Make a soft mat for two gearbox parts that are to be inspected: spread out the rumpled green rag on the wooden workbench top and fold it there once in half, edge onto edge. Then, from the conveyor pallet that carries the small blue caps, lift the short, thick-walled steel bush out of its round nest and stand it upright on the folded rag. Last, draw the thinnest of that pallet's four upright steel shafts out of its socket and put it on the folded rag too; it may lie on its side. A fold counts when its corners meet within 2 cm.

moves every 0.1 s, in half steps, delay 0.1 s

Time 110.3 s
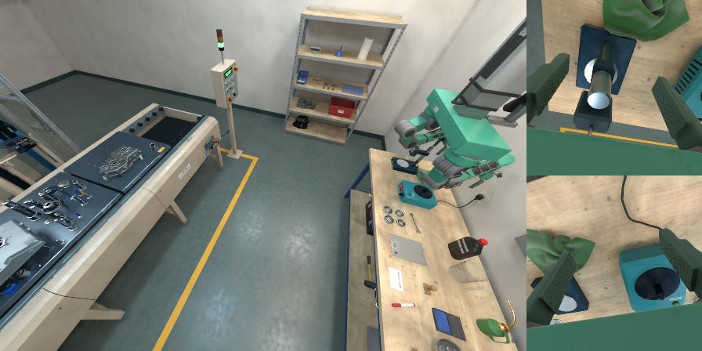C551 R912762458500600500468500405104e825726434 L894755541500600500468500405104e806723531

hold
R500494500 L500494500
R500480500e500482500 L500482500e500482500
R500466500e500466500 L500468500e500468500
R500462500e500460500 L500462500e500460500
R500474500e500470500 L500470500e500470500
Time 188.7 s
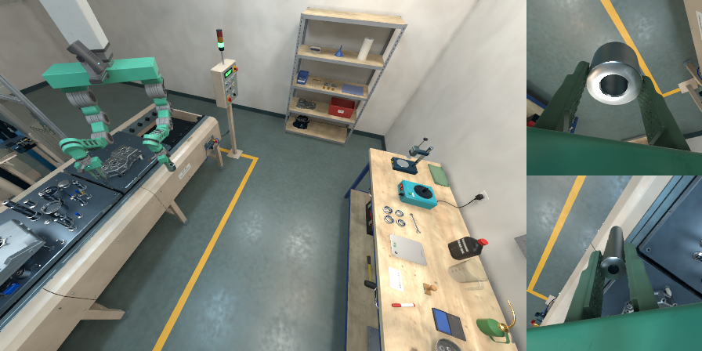C551 R250735428508599488414500449024e209720511 L347744466511599505460500592057e314711549

B527558522
B528561523
B528562523
B528564524
B529565525
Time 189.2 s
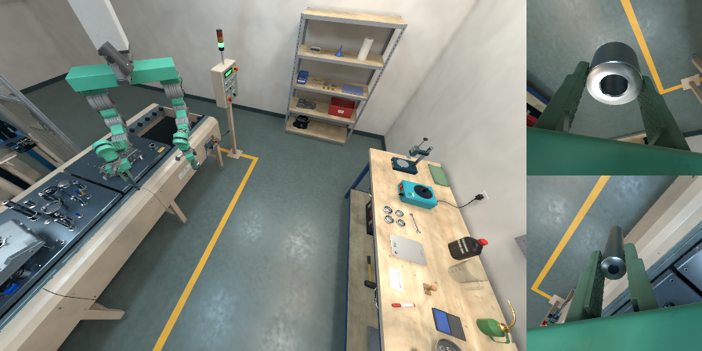C551 R297735426509599488418500442024e248720505 L390744472510599506453500588057e350711552

B531568526
B531569526
B531568526
B531568526
B531569526
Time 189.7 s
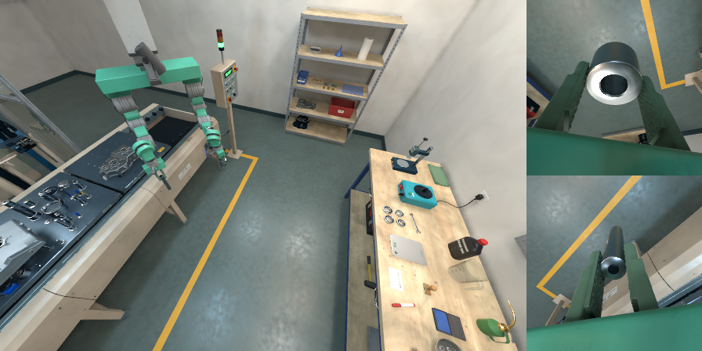C551 R351735429510599489424500435024e294720503 L439744483510599507444500583057e391711559

B531569526
B531569526
B531568525
B530567525
B529566525
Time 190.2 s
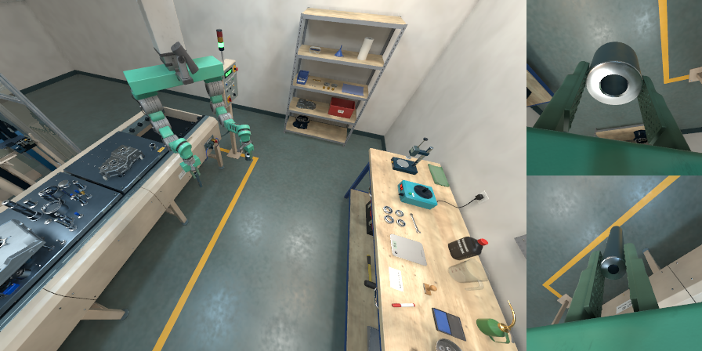C551 R404735436511599490431500428024e340720505 L486744499509599507437500577057e431711569

B528563524
B528561523
B527559523
B526557522
B525555521
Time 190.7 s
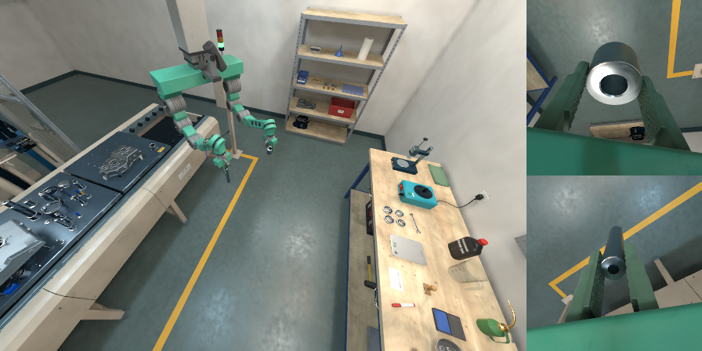C551 R452735448512599491438500422024e383720510 L528744517508599508430500572057e467711583

B524552519
B523549518
B521544517
B519542516
B517538514
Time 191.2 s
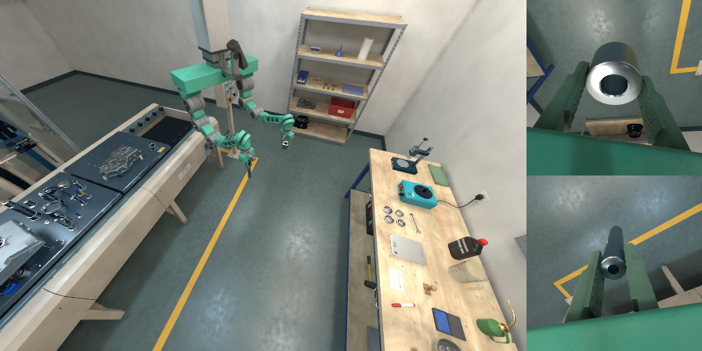C551 R488735460512599492443500418024e416720517 L560744534508599509425500567057e496711596

B516534513
B514530512
B512525510
B510521508
B508517506
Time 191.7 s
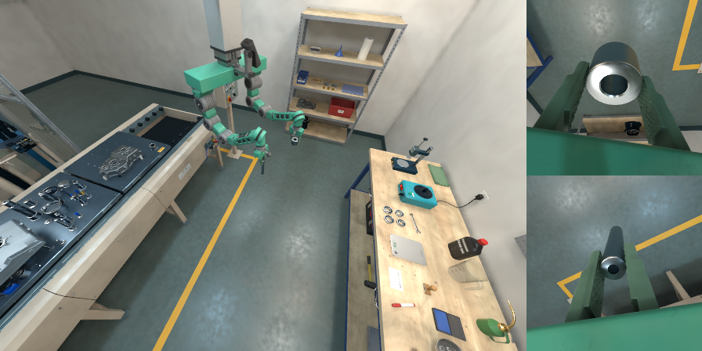C551 R511735469512599493447500415024e438720524 L579744546507599509423500563057e513711606

B506513505
B503508503
hold
B502501500
B506503502
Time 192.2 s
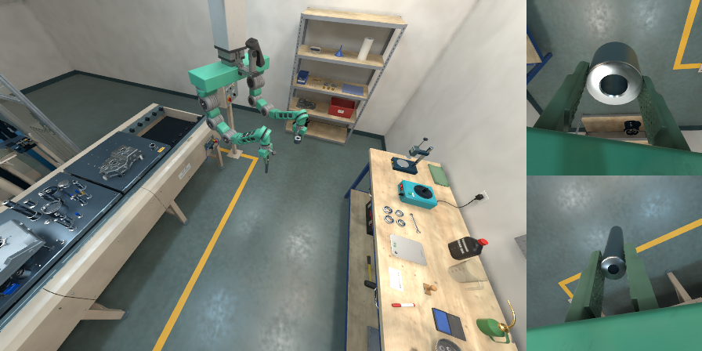C551 R517735471513599493448500415024e445720526 L584744550507599509422500562057e519711609

B511506503
B515509504
B519512505
B522515507
B527517508
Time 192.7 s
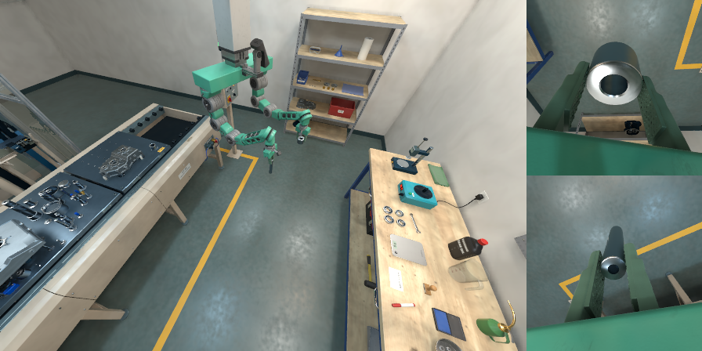C551 R527735470513599493449500414024e452720524 L593744550507599509421500561057e526711608

B531519509
B535522510
B538524511
B542527512
B544528513
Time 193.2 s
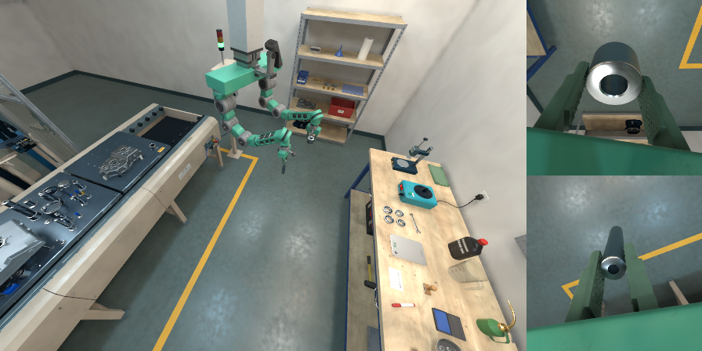C551 R552735470513599493452500412024e475720521 L616744551507599510419500558057e545711608

B548530514
B550532515
B553534516
B555535517
B557537517
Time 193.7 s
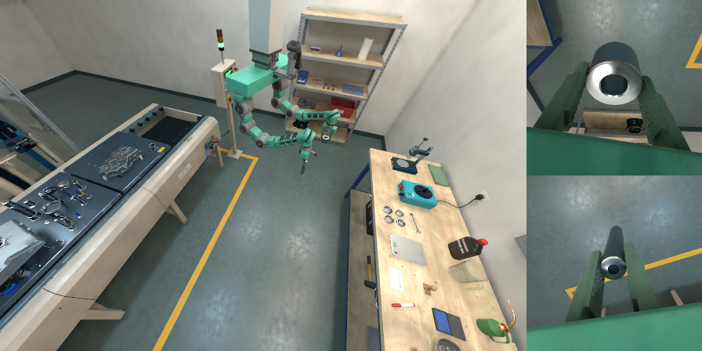C551 R586735470513599494457500410024e509720517 L645744555506599510416500554057e574711607

B559538517
B561539518
B563540518
B563540518
B563541519
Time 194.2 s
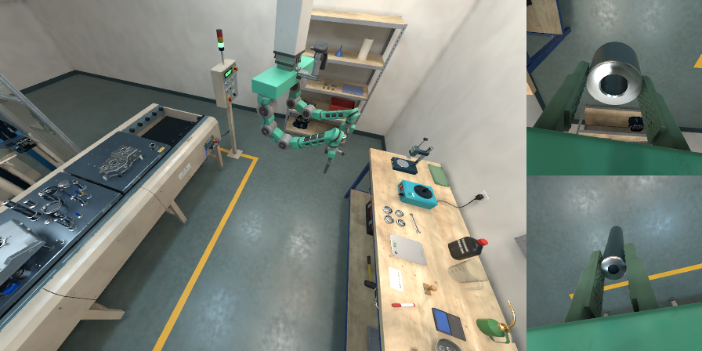C551 R636735473514599495463500407024e551720515 L689744562506599510412500548057e611711609

B564541519
B565541519
B564541519
B563540519
B562540518
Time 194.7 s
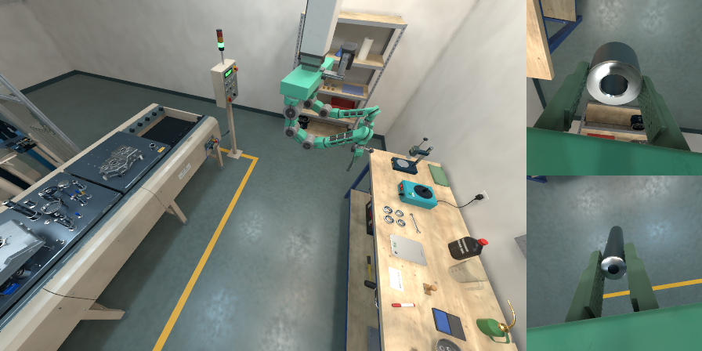C551 R685735480514599496470500405024e597720516 L731744573505599511409500542057e650711614

B561539518
B559538518
B558538517
B557536516
B555535516
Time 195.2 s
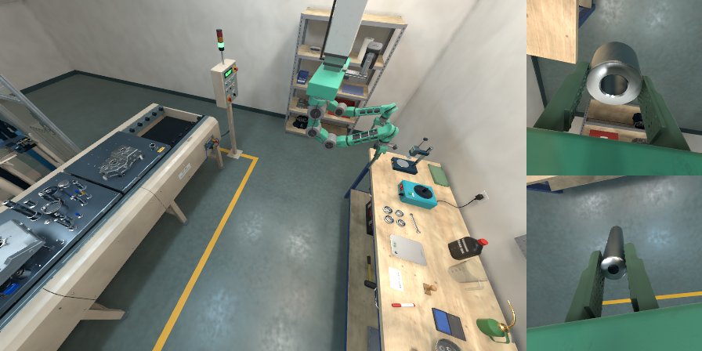C551 R730735490514599497476500403024e640720520 L770744585504599511407500536057e686711621

B553533516
B549532515
B546529514
B544528513
B541526512
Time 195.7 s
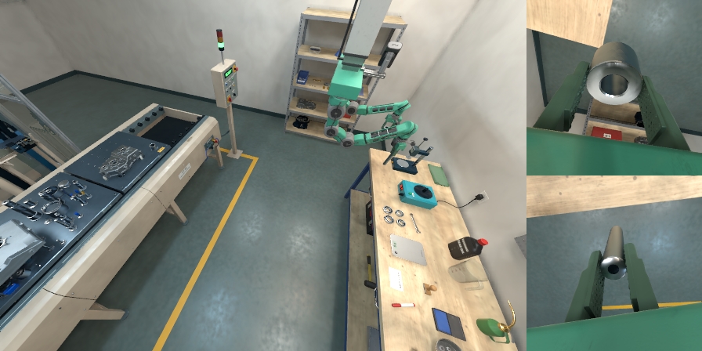C551 R766735500514599498482500402024e676720525 L801744598503599511405500530057e716711629

B537523510
B532520509
B529518508
B525516508
B522513507
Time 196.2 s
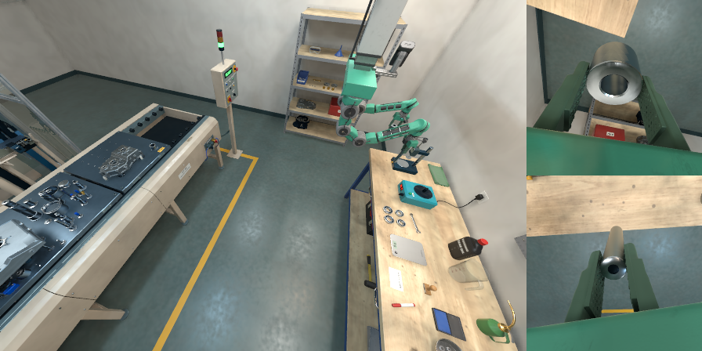C551 R789735508514599498485500401024e701720530 L820744606503599511404500527057e737711635

B517511505
B513508503
B508505502
B504502501
B504501501
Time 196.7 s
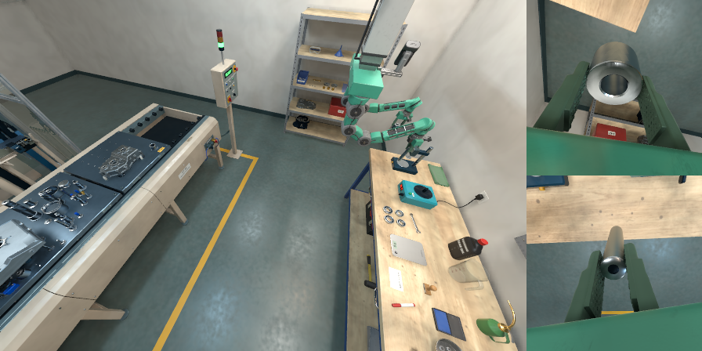C551 R800735512514599498487500401024e712720532 L830744611503599511403500525057e746711639

B509500500
R504494498499500498500 B517500500
R504494498 B525500500
B533500500
B541500500
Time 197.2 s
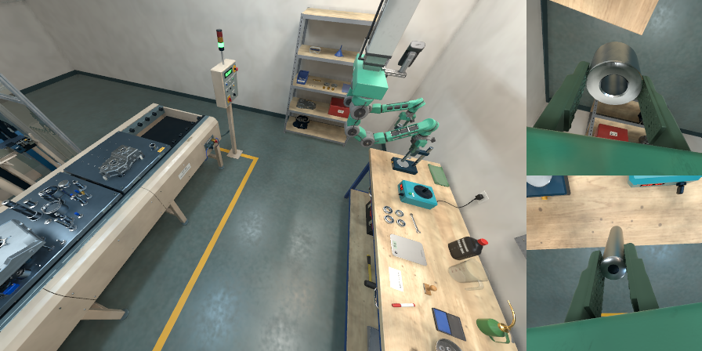C551 R808735509515599498487500401024e718720530 L838744608503599511403500525057e752711637

B548500500
B553500499
B558500499
B563500500
B566500500
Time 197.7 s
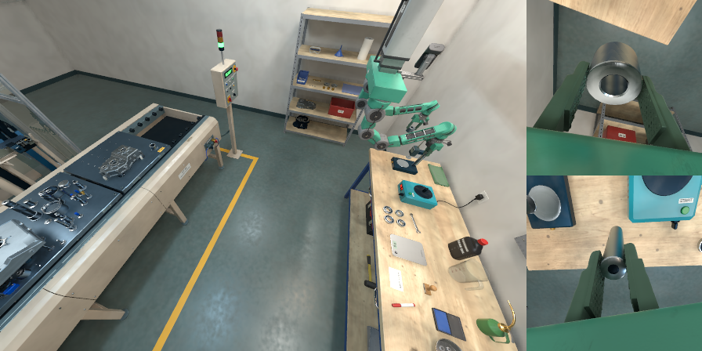C551 R834735500515599498487500401024e743720522 L864744599503599511403500525057e777711628

B570500499
B572500499
B572500500
B572500500
B570500500
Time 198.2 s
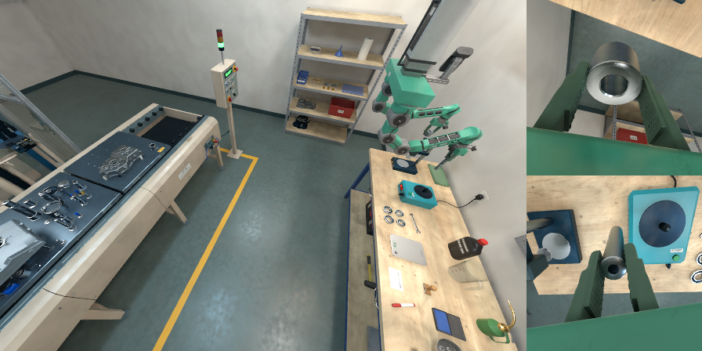C551 R870735488515599498487500401024e778720510 L900744586503599511403500526057e812711616

B569500499
B567500499
B563500500
B557500500
B552500500
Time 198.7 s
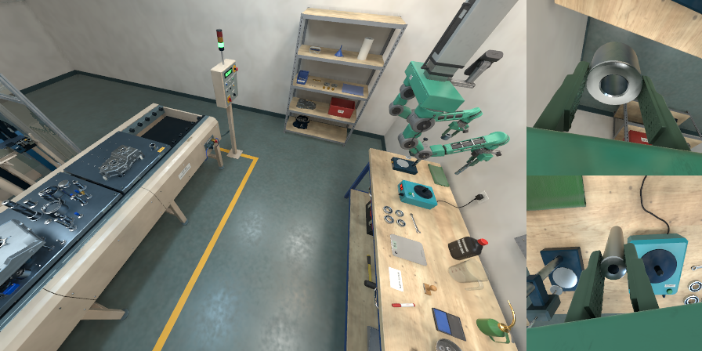C551 R904734476515599498487500401024e812720498 L934744575503599511403500526057e847711604

B546500499
B540500500
B532500500
B525500500
B517500500
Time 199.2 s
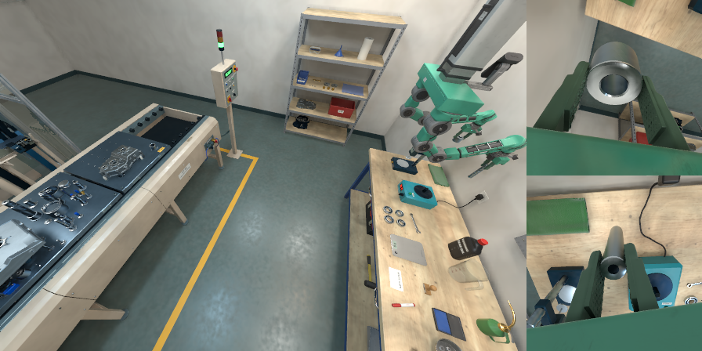C551 R924734469515599498486500401024e834720490 L954744567503599511403500526057e869711596

B509500500
hold
hold
hold
hold
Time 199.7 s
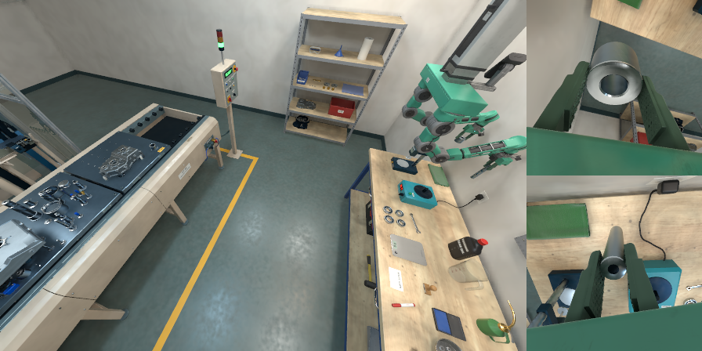C551 R927735468515599498486500401024e839720489 L957744566503599511403500526057e874711595

L502498499
R502502504500494500500 L500510494
R504510509500488500500 L499526487500502500500
R508524519499480498500e492510506 L500552478
R512532525501472497500e490512506 L499574470500504500500e498520496
R512540530501466497500 L495590466500504500500
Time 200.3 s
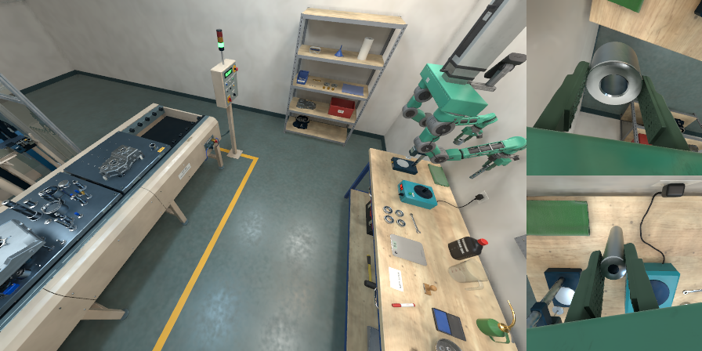C551 R928737469516599499495500400024e838722489 L957750564503599511404500527057e873715594

R512540530501462497500 L495594461499504498500
R512544530499462498500 L495600461499506498500
R512542530500462500500 L496596463
R513542531502462499500 L496596465500504500500
R512542530501462497500 L497594467500504500500
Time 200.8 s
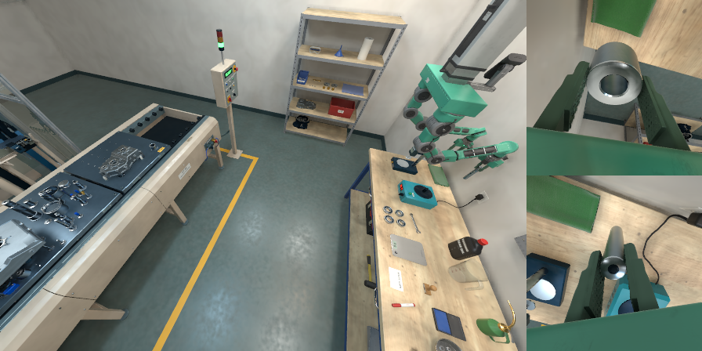C551 R931749477516599505528500404024e836726491 L955776555504599512405500530057e871722592

R510542530501462497500 L498592473
R511542532501462497500 L496588480
R513542531501462497500 L498584484
R512540530499464498500 L498580486
R511540528499466498500 L499568487
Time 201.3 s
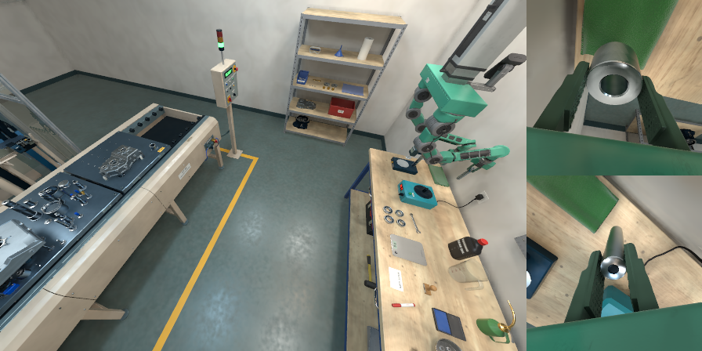C551 R934762486515598511559501419024e835728493 L954801548503599512405499532057e872726589

R509536527501468497500 L501556491
R506526521502474499500 L500540496
R505514513500484500500 L501528497
R504506505500492500500 L504516498
L504506498
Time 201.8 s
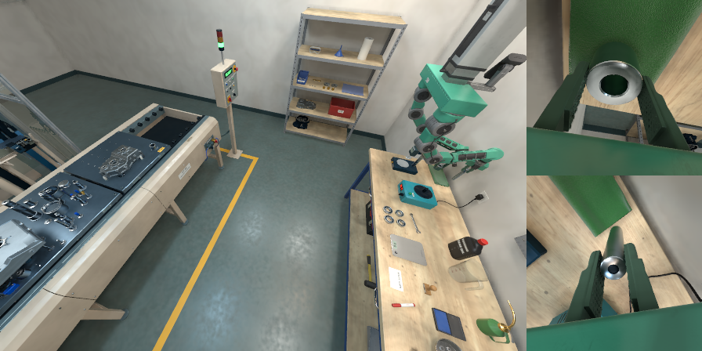C551 R935770492512598515577500436024e836729494 L953816547503599511405500532057e874727587

L502502499
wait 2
R502496499
L502494499
hold
L502496499
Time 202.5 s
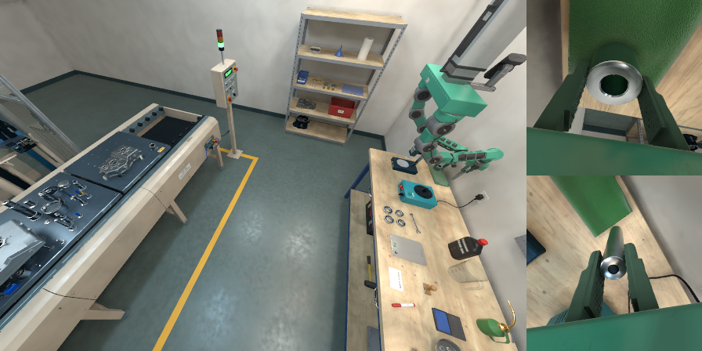C551 R936771492512598515578500437024e836729494 L954817547504599511405500532057e875727587

hold
L502494499
hold
L502496499
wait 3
L502500499500500500518
hold
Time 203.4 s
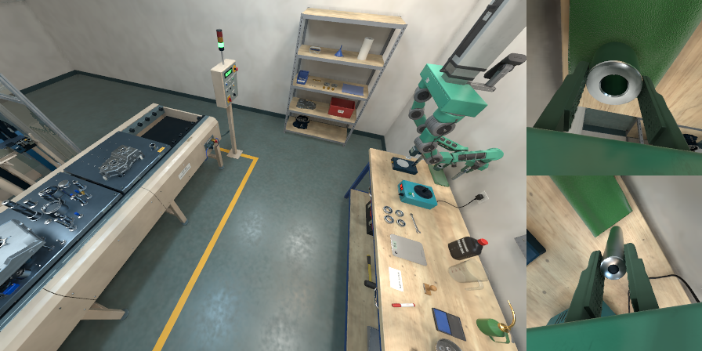C551 R936771492512598515578500437024e836729494 L953817547504599511405500532057e875727587

hold
hold
hold
hold
L500496500
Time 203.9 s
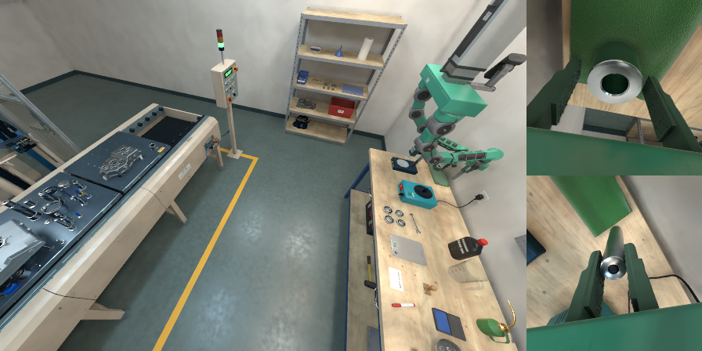C551 R936771492512598515578500437024e836729494 L954817546504599511405500532076e875727587

L500486500
L501468502
R501496502 L500448506
R503500507501496497500 L501428513500500500528
R506506519501492497500 L500416526502498499500
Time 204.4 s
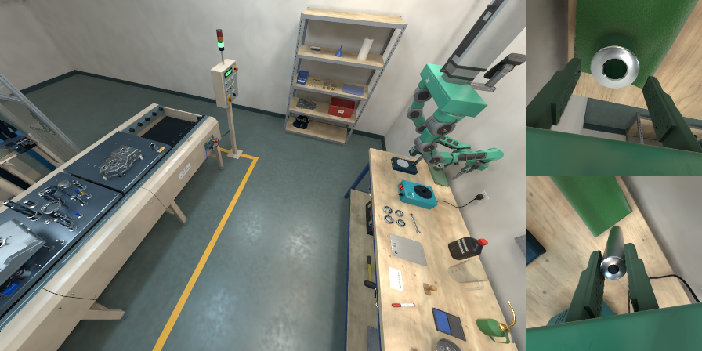C551 R936771492512598515578500437024e836729494 L954809547504599511405500532076e873727588

R509514533504488498500 L498412544504498498500
R516522550506482498500 L499416561506496500500
R520530559506476498500 L499420572506494500500
R524534570507472495500 L499424578506494500500
R523534573507472495500 L498430581506494500500
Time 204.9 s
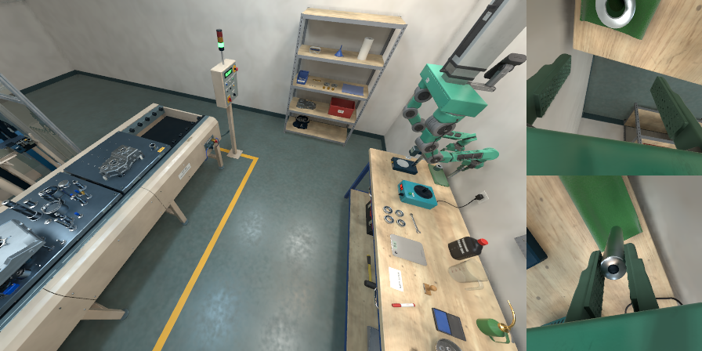C551 R939776502512597520585500448024e838729496 L953789559505599514404501529100e867727595

R520530565507476495500 L499438572506496500500
R516522550506480498500 L499450556506496500500
R512514534504486498500 L501466539
R508506520503492497500 L499480524503498501500
R504500509501496497500 L500490511
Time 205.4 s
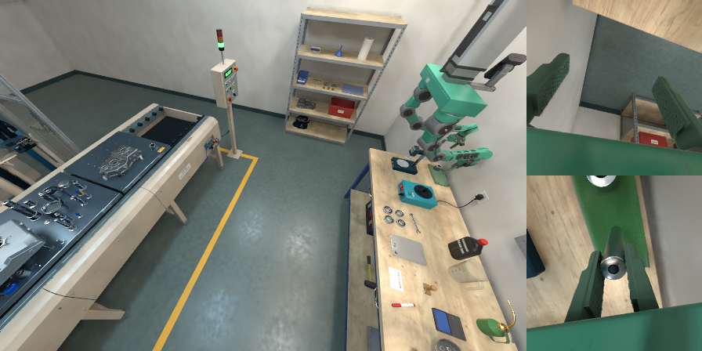C551 R944785517510596527594500467024e843727499 L953774576506598518403501526104e863726600

hold
R500496500
hold
R500502500 L500504500
R502512499e502514499 L500516500e500512500
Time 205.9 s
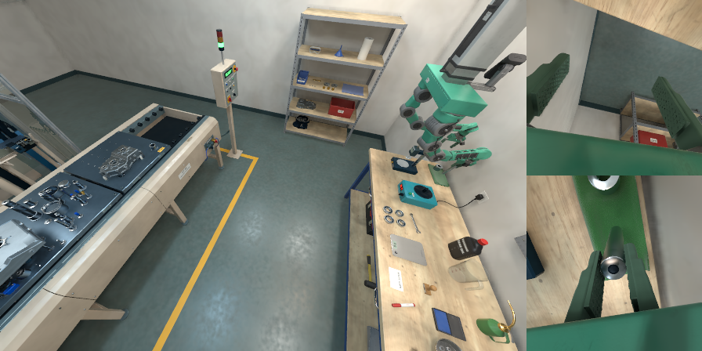C551 R944785518510596528595499468024e843727499 L953773577505598519403500526104e864726600

R502526499e502530499 L500530500e500528500
R500534500e502540499 L500540500e500538500
R500528500e500534500 L500532500e500534500
R502512499e500518500 L502514499
hold
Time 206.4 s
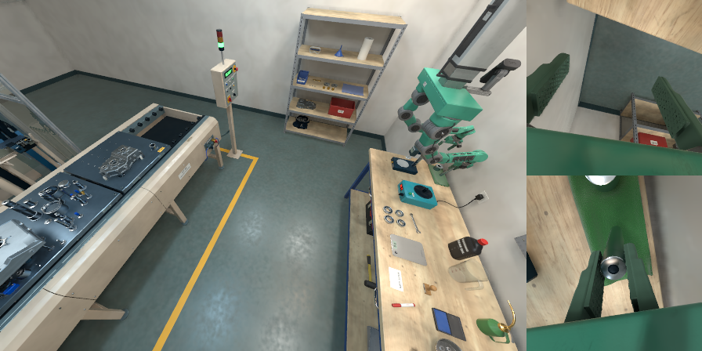C551 R944792518510596528595500468024e843734499 L953781577505598519403500526104e863732600

hold
hold
hold
R504498509
R506498521
R513500538503500501500
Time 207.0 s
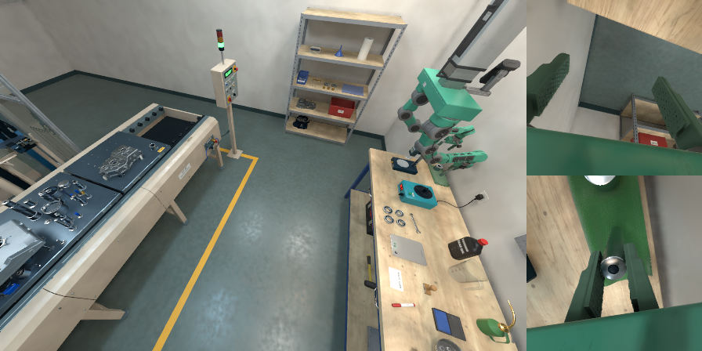C551 R944793518510596528595499468024e843735500 L953781577505598519403500526104e864733600

R517500547
R517502551
R516506550
R511514539
R511514528
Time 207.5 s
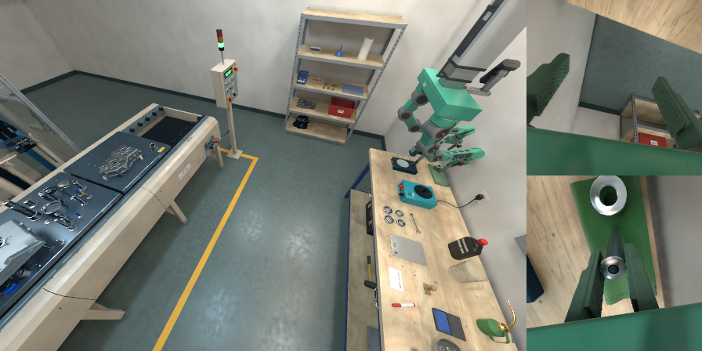C551 R947794529509595528595500468024e848732503 L953781577505598519403500526104e864733600

R507510517
R504506509500500500506
R502500506
R501500502
R496502491
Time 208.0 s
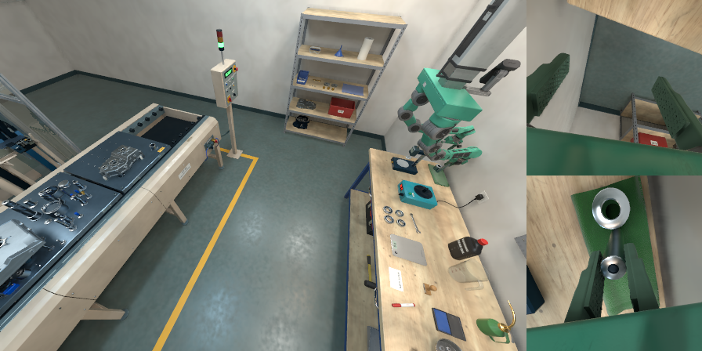C551 R949797534509596527595501468024e850730505 L953781576505598519403500526104e864733600

R491504473500500500500
R485510452496500502500
R479516439493500503500
R479526437493500503500
R478534440493500503500
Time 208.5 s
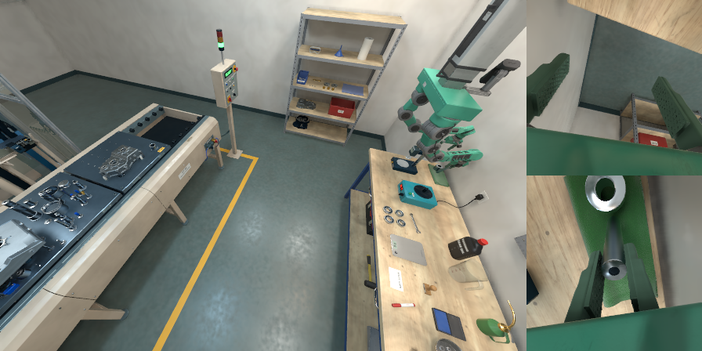C551 R947798526509596526595500468024e847733502 L953781577505598519403500526104e864733600

R479542444490500502500
R480548450490500502500
R483556457493500503500
R487554462493500503500
R490548470
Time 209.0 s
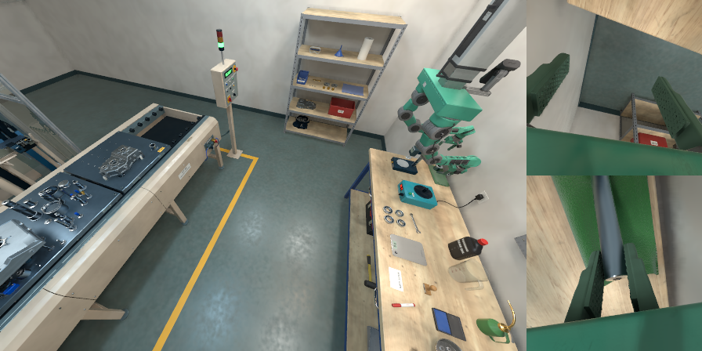C551 R941809512507598520595500468024e843735499 L953781577505598519403500526104e863733600

R493544477494500502500
R495540483494500502500
R497538488
R499530492496500500500
R498522494
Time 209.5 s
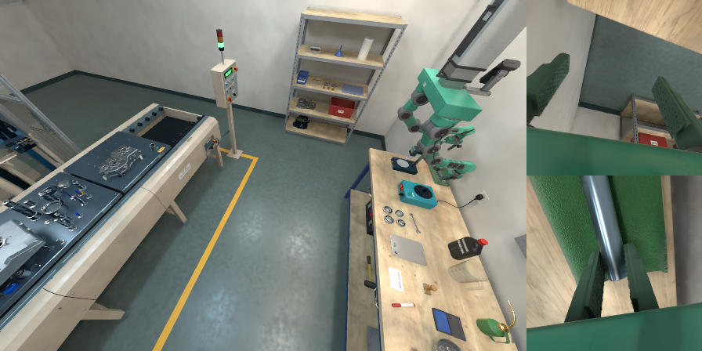C551 R939821506505599516595501468024e845735498 L953781577505598519403500526104e863733600

R501510497
hold
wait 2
R500500500500500500520
hold
hold
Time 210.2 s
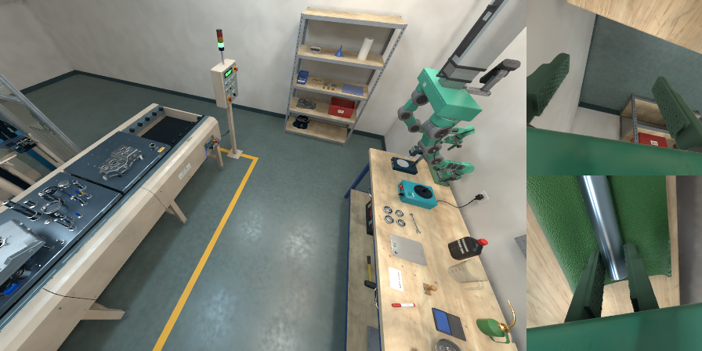C551 R939824505505599515595500468024e845735498 L953781577505598519403500526104e864733600

hold
hold
hold
hold
hold
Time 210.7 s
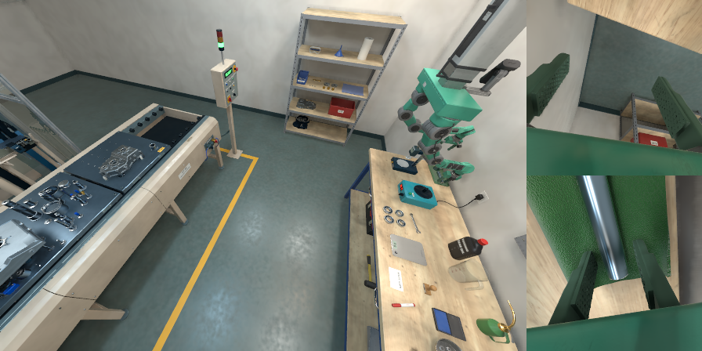C551 R939824505505599515595500468044e845735498 L953781577505598519403500526104e864733600

R498496501
R500488500
R500476500
R501462497
R496446495498500501540
R492434490494502502540
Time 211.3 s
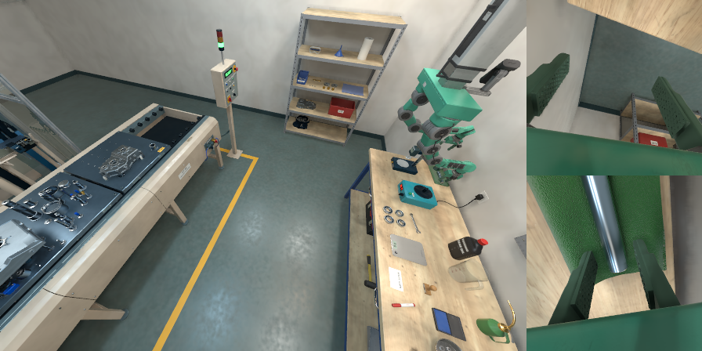C551 R939819505505599515595500468044e844736498 L953781577505598519403500526104e864733600

R485424485493502503540
R477420475489502505540
R469416465486504508540
R464414459482504509540
R463414457480504508540
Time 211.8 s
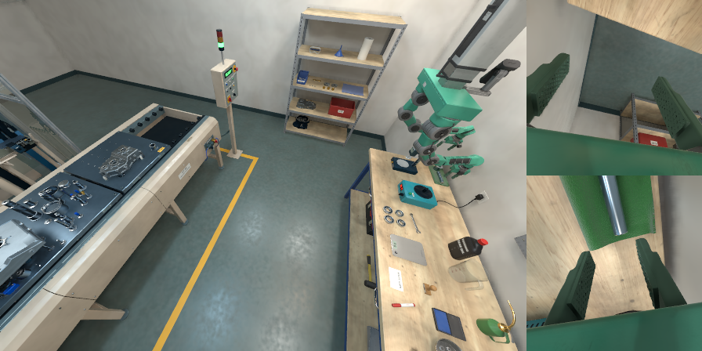C551 R934800500503600507594500466054e838737498 L953781577505598519403500526104e864733600

R460416456480506508540
R462422459482506509532
R468432463484504509500
R475448471488502507500
R482464482492502506500
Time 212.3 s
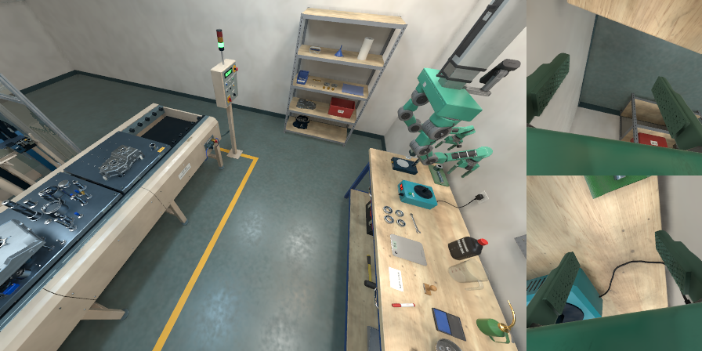C551 R925779489497600491592500462099e834735498 L953781577505598519403500526104e864733600

R489480489
R496492495496500502500
hold
hold
hold
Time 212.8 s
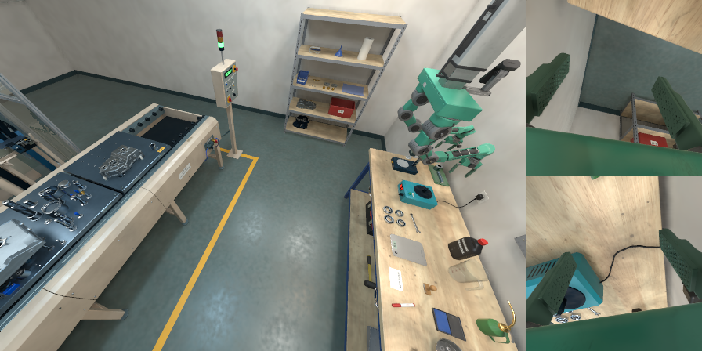C551 R922773487494599487592500461104e834734498 L953781577505598519403500526104e864733600

hold
hold
hold
hold
hold
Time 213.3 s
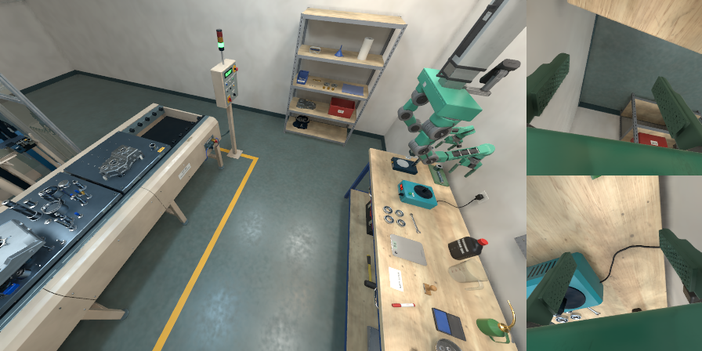C551 R922774487494599487592500461104e834734498 L953781577505598519403500526104e864733600

hold
hold
hold
hold
hold
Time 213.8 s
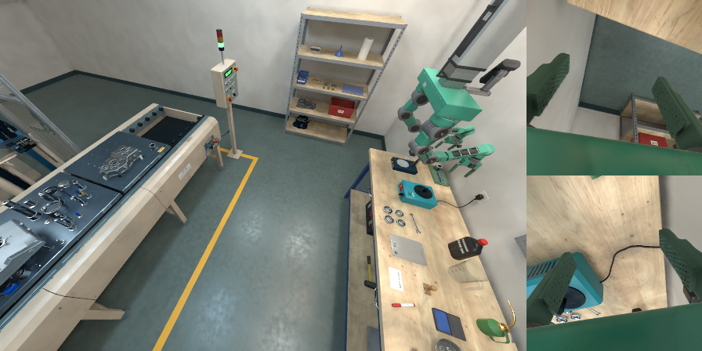C551 R922774487494599487592500461104e834734498 L953781577505598519403500526104e864733600

done
